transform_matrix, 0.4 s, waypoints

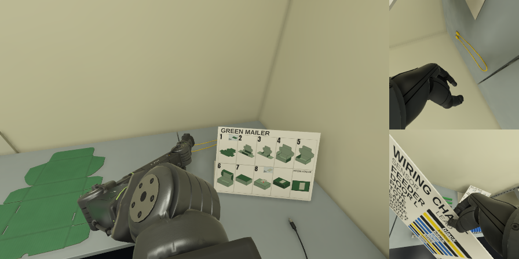R 289 -724 1404, -16 11 -98, 83 -52 -19, 0, tips 12 33 104, 17 43 105, 4 43 104, -11 40 102, -23 41 91. L 148 719 992, -37 80 -47, -91 -42 0, 14, tips 13 -21 104, 13 -58 106, 5 -36 63, -9 -34 56, -18 -33 50. Base. Head 77 37. Camera 72 85 1557, 17 78 -61, 98 -22 0
right matrix: 0.530 0.833 -0.160 0.289 0.848 -0.519 0.107 -0.724 0.006 -0.193 -0.981 1.404; gripper: 0.000; thumb: 0.012 0.033 0.104; index: 0.017 0.043 0.105; middle: 0.004 0.043 0.104; ring: -0.011 0.040 0.102; little: -0.023 0.041 0.091
left matrix: 0.197 -0.907 -0.372 0.148 -0.426 -0.421 0.801 0.719 -0.883 0.000 -0.469 0.992; gripper: 0.014; thumb: 0.013 -0.021 0.104; index: 0.013 -0.058 0.106; middle: 0.005 -0.036 0.063; ring: -0.009 -0.034 0.056; little: -0.018 -0.033 0.050
base: 0.000 0.000 0.000
head: 1.350 0.650

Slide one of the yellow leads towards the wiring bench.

right matrix: 0.530 0.833 -0.159 0.287 0.848 -0.519 0.107 -0.722 0.007 -0.191 -0.982 1.406; thumb: 0.011 0.063 0.087; index: 0.016 0.020 0.090; middle: 0.003 0.040 0.102; ring: -0.009 0.034 0.099; little: -0.023 0.040 0.091
left matrix: 0.198 -0.907 -0.372 0.147 -0.427 -0.421 0.800 0.721 -0.883 0.000 -0.470 0.991; thumb: 0.012 -0.021 0.104; index: 0.013 -0.057 0.106; ring: -0.009 -0.034 0.055
base: 0.017 0.073 0.073
head: 1.348 0.651
